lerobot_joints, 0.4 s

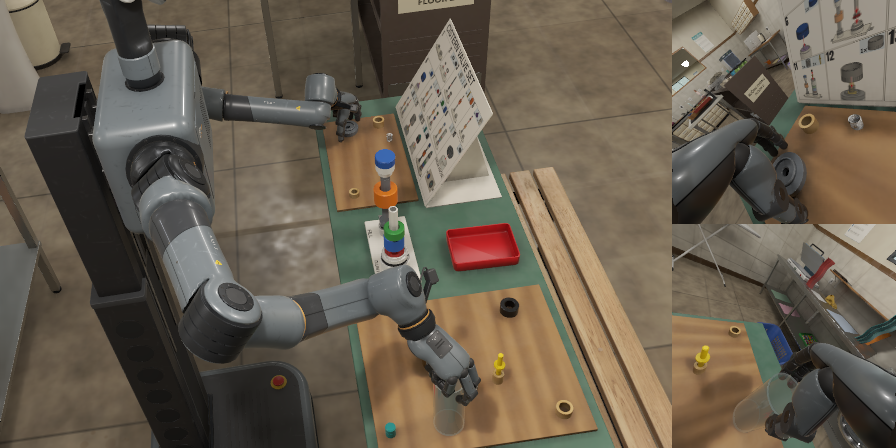R joints 38 91 -75 120 32 -65 116, 500 -427 137, 0 0 -100, 63 -78 0, 50, tips 16 13 124, 27 80 125, 6 78 125, -13 40 61. L joints -13 37 -8 98 -3 -68 78, 448 498 21, 1 2 -100, -52 -86 -2, 77, tips 17 0 124, 28 -93 125, 6 -94 124, -13 -40 67. Torso joints 779. Base. Camera 283 -1166 1310, 4 71 -70, 99 -14 -8
{"right_j1.pos": 37.8, "right_j2.pos": 91.4, "right_j3.pos": -74.5, "right_j4.pos": 119.5, "right_j5.pos": 31.8, "right_j6.pos": -64.7, "right_j7.pos": 115.8, "right_grip.pos": 52, "right_thumb_x.pos": 16.1, "right_thumb_y.pos": 12.6, "right_thumb_z.pos": 123.7, "right_index_x.pos": 26.6, "right_index_y.pos": 80.0, "right_index_z.pos": 124.7, "right_middle_x.pos": 5.6, "right_middle_y.pos": 78.2, "right_middle_z.pos": 124.8, "right_ring_x.pos": -13.2, "right_ring_y.pos": 40.3, "right_ring_z.pos": 60.9, "left_j1.pos": -12.6, "left_j2.pos": 37.3, "left_j3.pos": -8.4, "left_j4.pos": 98.0, "left_j5.pos": -3.2, "left_j6.pos": -67.6, "left_j7.pos": 78.0, "left_grip.pos": 80, "left_thumb_x.pos": 16.8, "left_thumb_y.pos": -0.3, "left_thumb_z.pos": 123.5, "left_index_x.pos": 27.8, "left_index_y.pos": -93.2, "left_index_z.pos": 124.7, "left_middle_x.pos": 5.6, "left_middle_y.pos": -93.6, "left_middle_z.pos": 124.4, "left_ring_x.pos": -13.1, "left_ring_y.pos": -40.3, "left_ring_z.pos": 67.1, "t1.pos": 779.4, "forward.pos": 0.0, "left.pos": 0.0, "turn_left.pos": 0.0}

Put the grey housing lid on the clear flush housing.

{"right_j1.pos": 40.1, "right_j2.pos": 94.3, "right_j3.pos": -72.0, "right_j4.pos": 126.1, "right_j5.pos": 35.0, "right_j6.pos": -68.2, "right_j7.pos": 113.2, "right_grip.pos": 37, "right_thumb_x.pos": 18.6, "right_thumb_y.pos": 39.8, "right_thumb_z.pos": 118.7, "right_index_x.pos": 25.6, "right_index_y.pos": 64.8, "right_index_z.pos": 122.7, "right_middle_x.pos": 5.6, "right_middle_y.pos": 63.9, "right_middle_z.pos": 121.4, "right_ring_x.pos": -13.2, "right_ring_y.pos": 41.3, "right_ring_z.pos": 57.0, "left_j1.pos": -12.6, "left_j2.pos": 37.3, "left_j3.pos": -8.4, "left_j4.pos": 97.9, "left_j5.pos": -3.2, "left_j6.pos": -67.5, "left_j7.pos": 78.0, "left_grip.pos": 64, "left_thumb_x.pos": 16.8, "left_thumb_y.pos": -8.8, "left_thumb_z.pos": 123.5, "left_index_x.pos": 27.5, "left_index_y.pos": -84.5, "left_index_z.pos": 124.7, "left_middle_x.pos": 5.6, "left_middle_y.pos": -84.9, "left_middle_z.pos": 124.4, "left_ring_x.pos": -13.1, "left_ring_y.pos": -39.5, "left_ring_z.pos": 66.5, "t1.pos": 779.4, "forward.pos": 0.0, "left.pos": 0.0, "turn_left.pos": 0.0}
